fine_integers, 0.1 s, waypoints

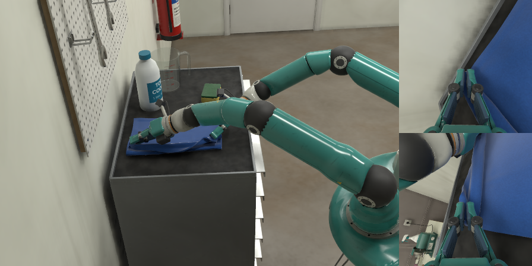R 603 221 1003, 7 95 -32, 59 -30 -75, 4. L 787 414 998, 70 54 -46, 0 -65 -76, 4. Camera -274 1101 1945, 59 -54 -60, -71 -70 -6
60304,22112,100305,-18433,-5544,-4985,397,78740,41402,99845,-21424,4053,-8807,398

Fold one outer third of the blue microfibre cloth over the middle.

60247,22039,100359,-18465,-5518,-4808,3214,78758,41521,99941,-21383,4090,-8817,3214
